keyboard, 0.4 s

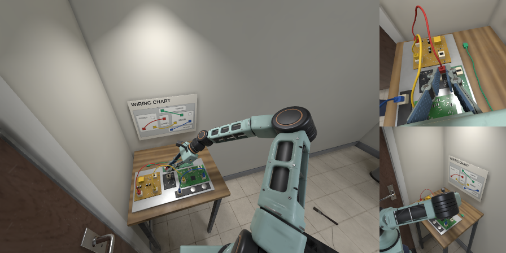R -115 627 444, -70 70 -11, -27 -12 96, 17. Base. Camera 718, 0 60 80, 100 0 0

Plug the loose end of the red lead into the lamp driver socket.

> d4 f9 s15 x17
